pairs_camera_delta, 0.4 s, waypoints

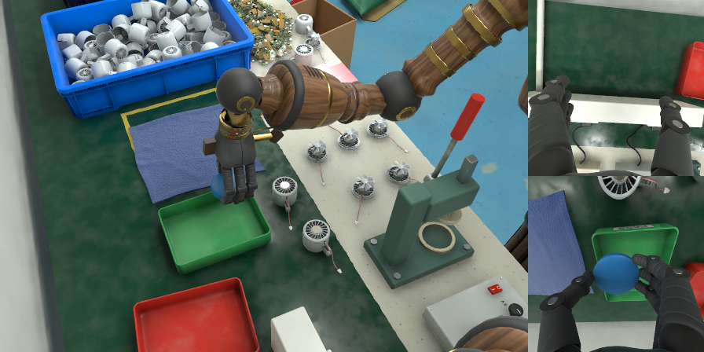R -70 13 988, -12 67 73, 39 71 -58, 63, tips 0 -41 145, 23 31 146, 0 40 147, -23 34 146. L 86 345 528, -34 72 60, -39 -69 60, 126, tips 0 76 145, 23 -74 147, 0 -74 147, -23 -74 147. Camera 857, -2 -65 -76

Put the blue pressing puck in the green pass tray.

R: position x=-33 y=+47 z=-17 rotation rx=+0.7 ry=+3.8 rz=-2.7 grip=-14 thumb thumb_x=+0 thumb_y=+28 thumb_z=-6 index index_x=+0 index_y=-13 index_z=-2 middle middle_x=+0 middle_y=-19 middle_z=-3 ring ring_x=+0 ring_y=-17 ring_z=-3 | L: position x=+0 y=+1 z=+0 rotation rx=-0.1 ry=+0.3 rz=-0.2
